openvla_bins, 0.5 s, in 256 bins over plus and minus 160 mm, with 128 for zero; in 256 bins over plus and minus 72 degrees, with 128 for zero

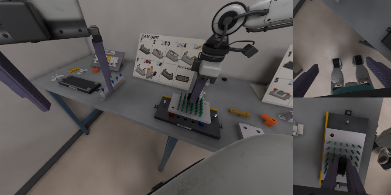R 195 2 410, 0 73 68, -39 63 -68, 20. L -158 -6 233, 0 73 68, 90 -30 32, 128. Base. Head -26 43. Camera 402, 0 -73 -68

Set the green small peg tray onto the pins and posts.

129 137 133 128 128 128 0 128 128 128 128 128 128 255 128 128 128 128 128
